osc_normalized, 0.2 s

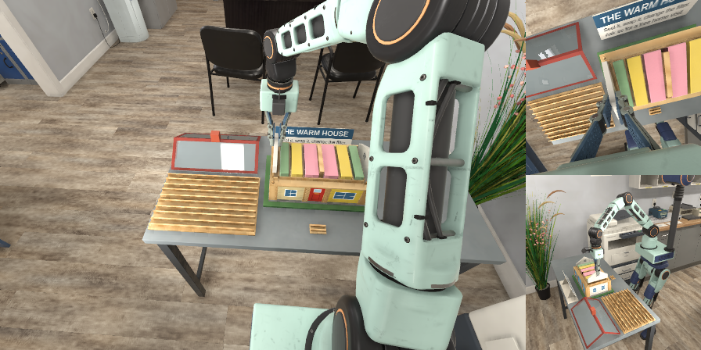R 564 142 201, 0 0 -100, 1 -100 0, 11. Base. Camera -4 141 730, 63 5 -78, 7 -100 0

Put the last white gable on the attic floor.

[-0.004, -0.018, -0.021, 0.000, 0.000, 0.000, 1.00, 0.000, 0.000, 0.000]
